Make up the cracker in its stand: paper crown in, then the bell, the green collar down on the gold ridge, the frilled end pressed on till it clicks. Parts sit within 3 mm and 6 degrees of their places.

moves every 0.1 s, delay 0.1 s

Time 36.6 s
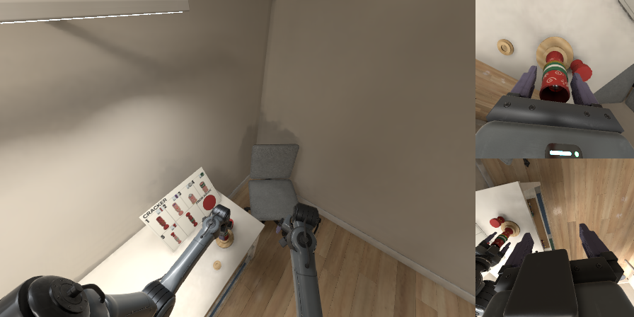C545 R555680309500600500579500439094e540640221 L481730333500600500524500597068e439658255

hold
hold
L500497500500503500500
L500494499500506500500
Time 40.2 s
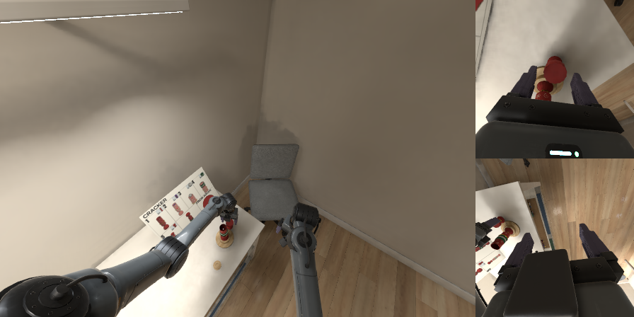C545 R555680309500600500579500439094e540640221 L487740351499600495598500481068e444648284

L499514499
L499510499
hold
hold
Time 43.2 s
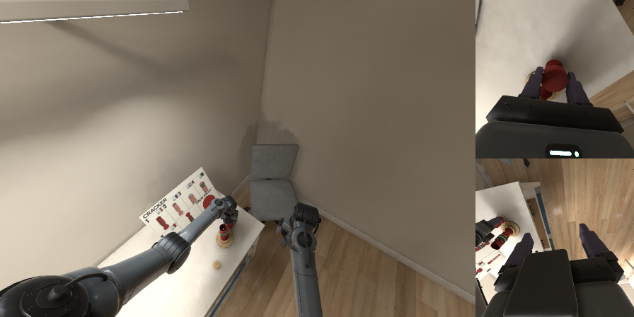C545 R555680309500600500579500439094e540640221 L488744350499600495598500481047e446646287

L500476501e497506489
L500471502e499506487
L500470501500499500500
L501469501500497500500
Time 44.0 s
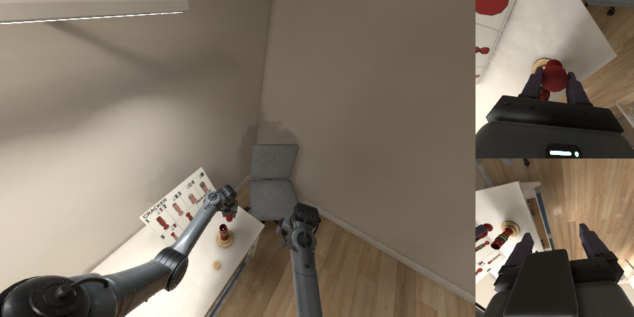C545 R555681309500600500579500439094e540640221 L488719352500600497599500489047e445651277

L500469502501494501500
L498469499501494501500
L497471493501493500500
L495478484500492500500
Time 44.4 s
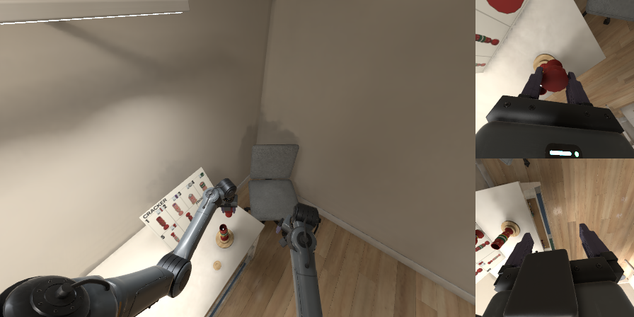C545 R555680309500600500579500439094e540640221 L487705352500600499600500499047e449652273

L492486476500492500500
L490493472500493500500
L490499472500495501500
L491504476500496501500
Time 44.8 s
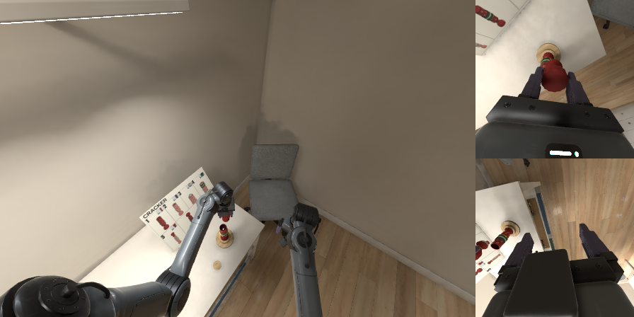C545 R555681309500600500579500439094e540640221 L484699341500600500599500510047e450655262

L493506481500497500500
L495508488
L497508493
L499506497499500500500
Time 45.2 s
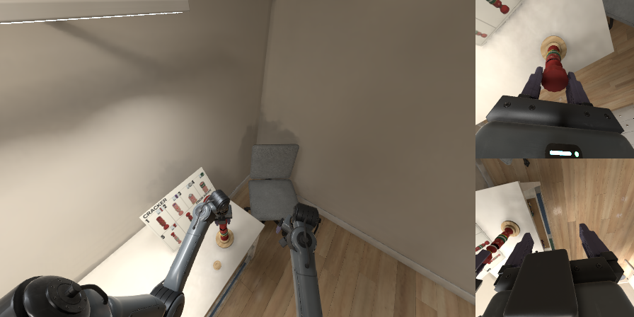C545 R555680309500600500579500439094e540640221 L481702334500600500599500514047e446657253

hold
hold
hold
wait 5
L499500500501500499500
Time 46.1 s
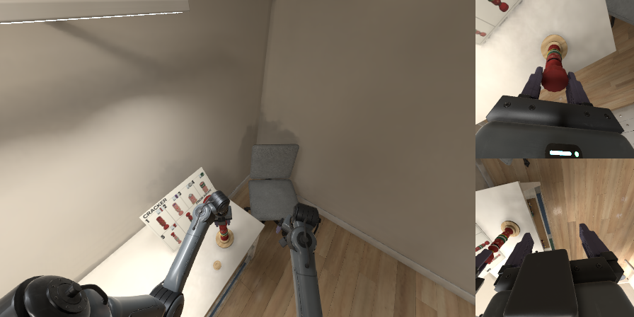C545 R555681309500600500579500439094e540640221 L481703333500600499599500514047e446657253

L499501500
L499502499501500498500
L499502500501500498500
L498502500501500498500
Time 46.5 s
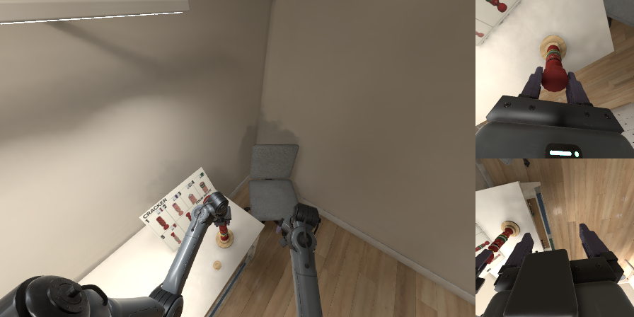C545 R555681309500600500579500439094e540640221 L481703333502600501599498514047e446658252

hold
L499501500
hold
hold
hold
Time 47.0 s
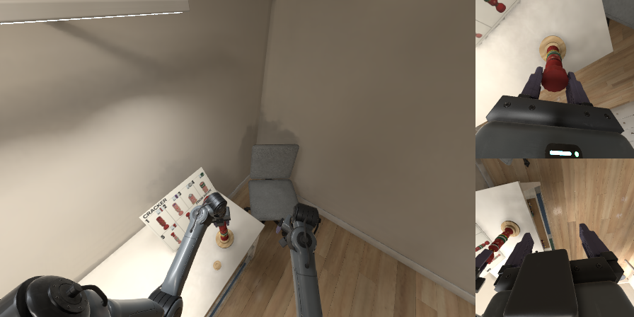C545 R555681309500600500579500439094e540640221 L480704333503600502599496514047e446658251

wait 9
L500501500
L501501500
hold
hold
hold
hold
hold
hold
hold
hold
L500501499
hold
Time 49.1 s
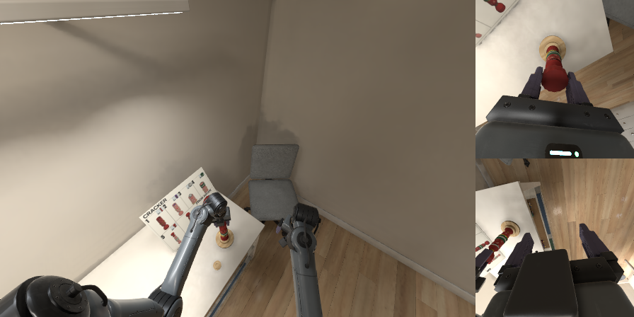C545 R555681309500600500579500439094e540640221 L480704333503600502599496514047e445658251

hold
L500501500
hold
L500502500
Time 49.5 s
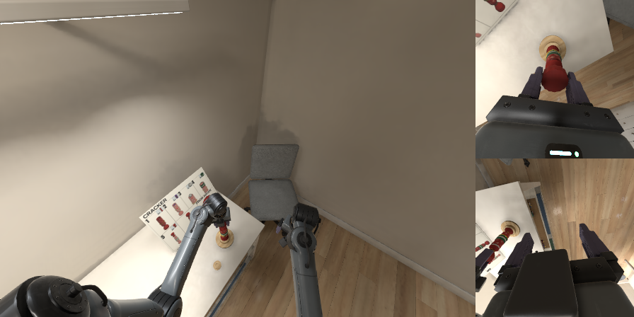C545 R555681309500600500579500439094e540640221 L480705333503600502599496514047e445658251

L500502500
L500502500
L500502500
hold
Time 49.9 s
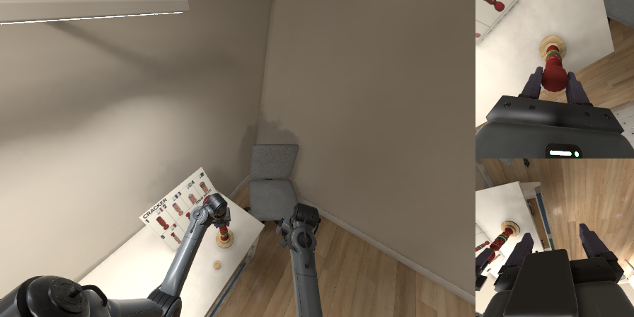C545 R555681309500600500579500439094e540640221 L480706333503600502599496514047e445658251

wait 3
L500501500
L500502500
L500503500
hold
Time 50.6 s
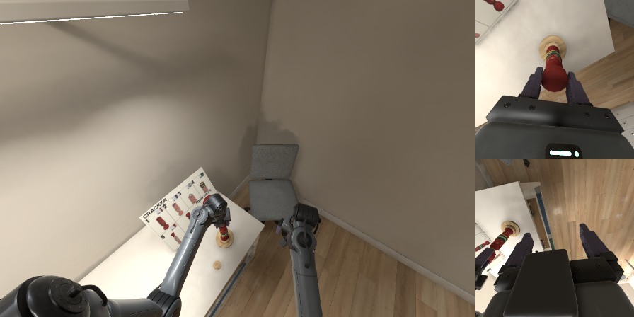C545 R555681309500600500579500439094e540640221 L480706333503600502599496514047e444658251

L501503500
L501503500
L500504499
L500505499
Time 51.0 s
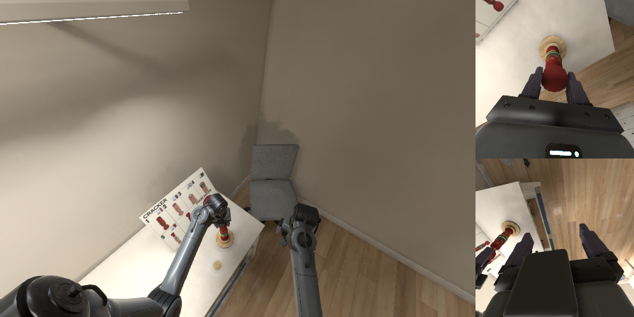C545 R555681309500600500579500439094e540640221 L480707333503600501599497514047e445658251

L500506499
L501507499
hold
hold
hold
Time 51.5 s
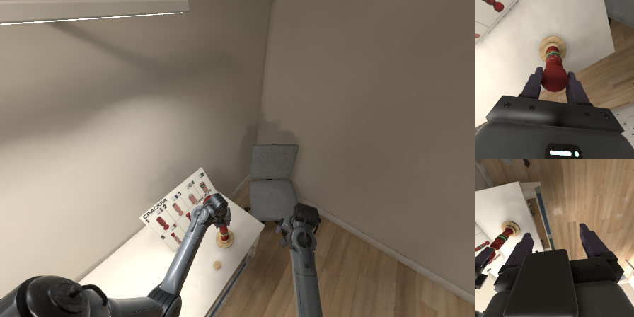C545 R555681309500600500579500439094e540640220 L480707334503600501599497514047e444658251

hold
L500508498
L500509497
L499510497
L499511497
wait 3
L500509497
L500507498
L501506498
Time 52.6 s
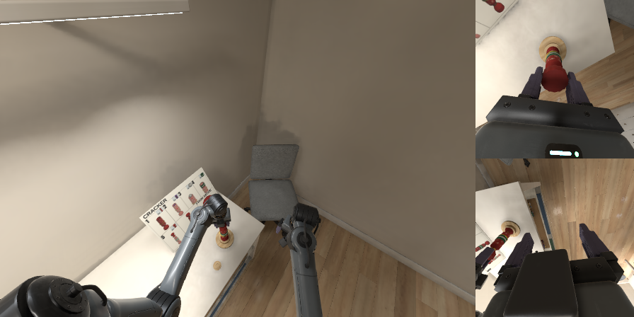C545 R555681309500600500579500439094e540640220 L480707333503600502599497514047e444658251

L501504498
L501502498
L501501499
L501499499
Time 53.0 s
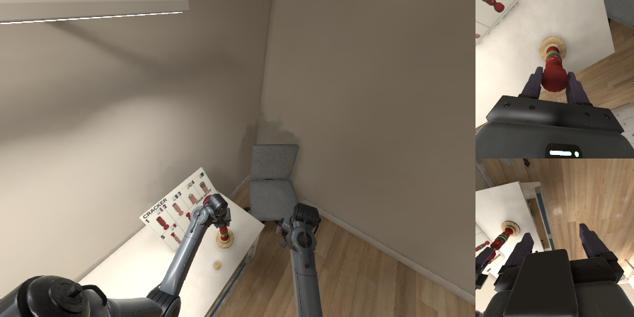C545 R555680309500600500579500439094e540640221 L480706333503600502599497514047e444658251

L501498499
L501497500
hold
L500499500
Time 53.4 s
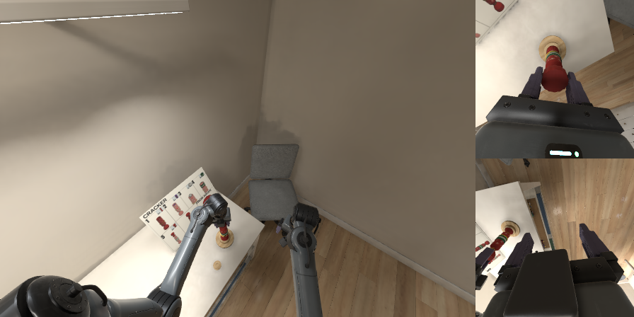C545 R555680309500600500579500439094e540640221 L480706333503600502599497514047e445658251

L500499500
hold
L500500500499500499500
hold
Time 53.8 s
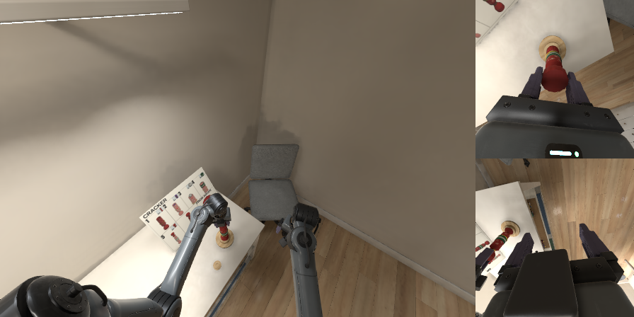C545 R555680309500600500579500439094e540640221 L480705333503600502599496514047e445658251

hold
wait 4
L501501499
hold
hold
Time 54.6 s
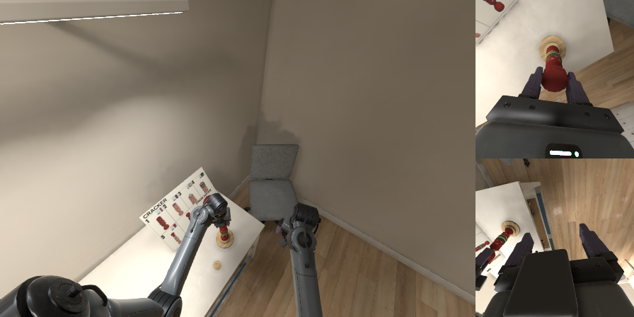C545 R555680309500600500579500439094e540640221 L480705333503600502599496514047e445658251

hold
L501501499
L501502499
L501503499
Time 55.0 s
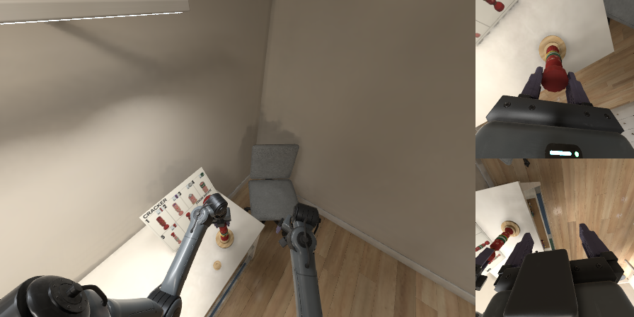C545 R555680309500600500579500439094e540640221 L480706333503600502599497514047e445658251

L501503499
hold
L500501499
L500501500
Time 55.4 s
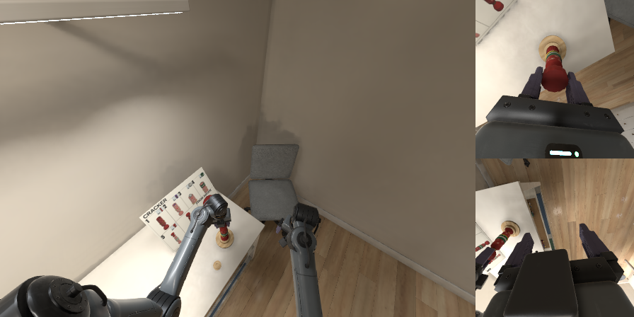C545 R555680309500600500579500439094e540640221 L480707333503600502599496514047e444658251

hold
L501501499
hold
hold
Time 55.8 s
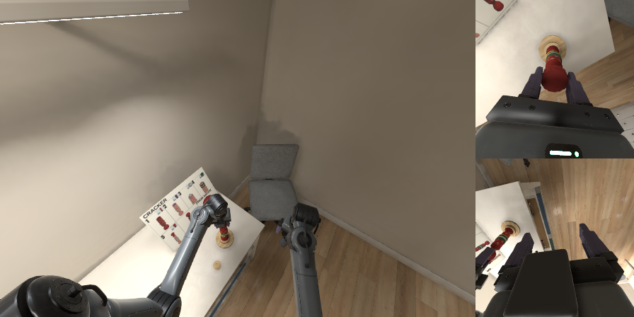C545 R555681309500600500579500439094e540640221 L480707333503600502599497514047e444658251

L500501499500500500524
hold
L500501500
hold
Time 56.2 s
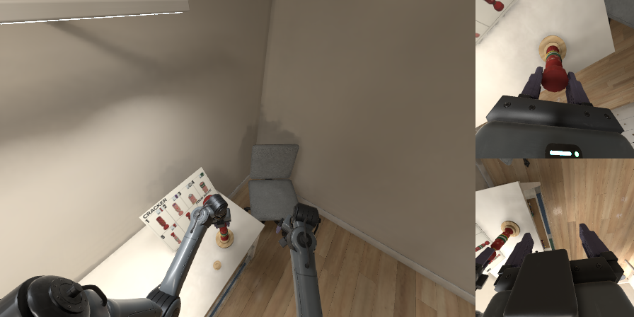C545 R555681309500600500579500439094e540640221 L480707333503600502599497514047e444658251

hold
hold
hold
hold
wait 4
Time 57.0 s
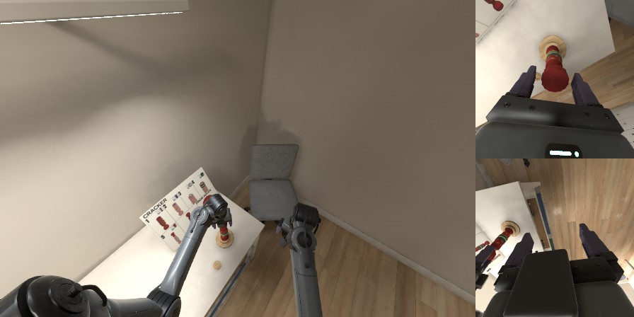C545 R555680309500600500579500439094e540640221 L480707333503600502599496514071e444658251

L499495500500499500500
L499490500499498500500
L500484501499497501500
L499480501499496501500e504500501
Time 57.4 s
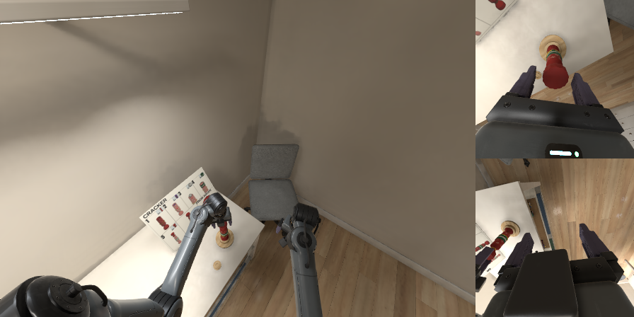C545 R555681309500600500579500439094e540640221 L480704333503600501599497516071e446658251

L491480500499493501500e502500498
L483483498499490502500e501500496
L478487498500487501500
L475491498500486501500
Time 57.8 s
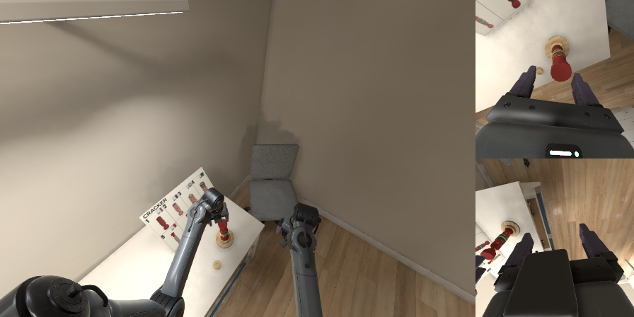C545 R555680309500600500579500439094e540640221 L475695333501600500596499528071e447657250

L474494498499486501500
L474495499499486501500
L474495498500485501500
L474495497500486501500
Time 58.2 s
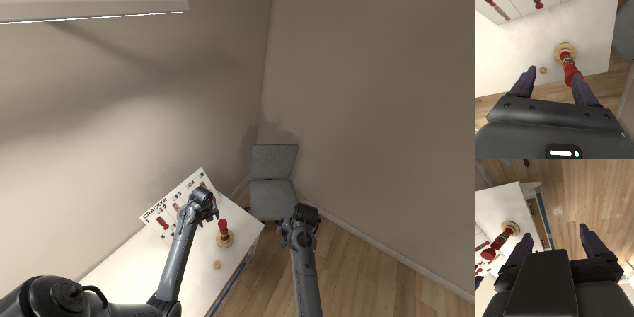C545 R555680309500600500579500439094e540640221 L464692332500600500587500549071e446658247

L477495498500488500500
L482495499500490500500
L487497499500492501500
L491498500500495501500
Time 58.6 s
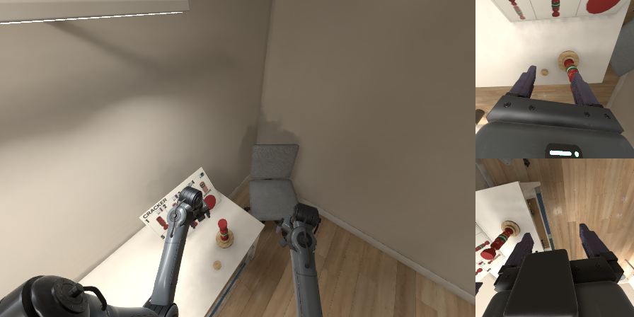C545 R555680309500600500579500439094e540640221 L454690331500600500577500564071e444658245

L495499500499498500500
hold
L500500500500500500500
hold
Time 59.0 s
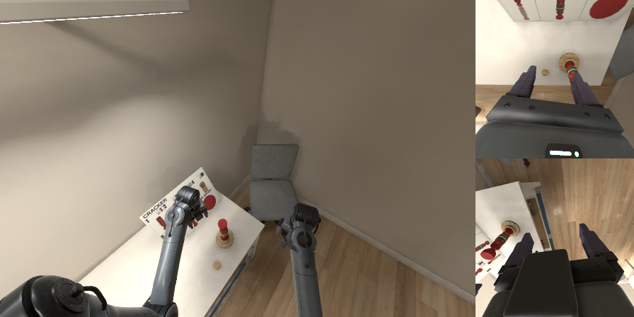C545 R555680309500600500579500439094e540640221 L453690331500600499575500566071e444658245

hold
hold
hold
hold
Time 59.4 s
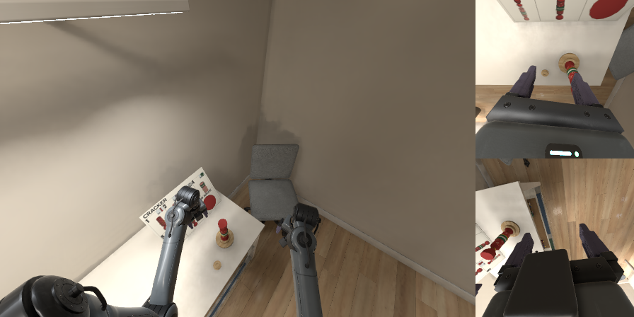C545 R555680309500600500579500439094e540640221 L452690331500600499575500566071e444658245

hold
hold
hold
